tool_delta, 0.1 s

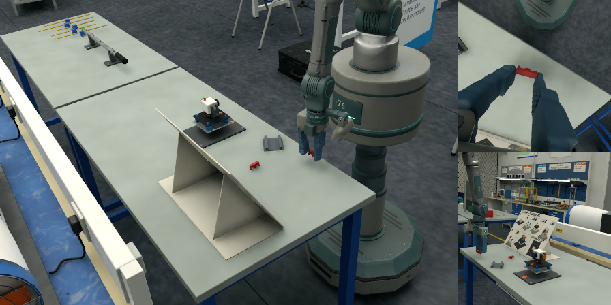R 202 872 1218, 0 100 -1, 73 0 -69, 35. Base. Camera 915, -5 56 82, 100 9 0

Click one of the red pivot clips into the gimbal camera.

R499491464500501497491 B500500500
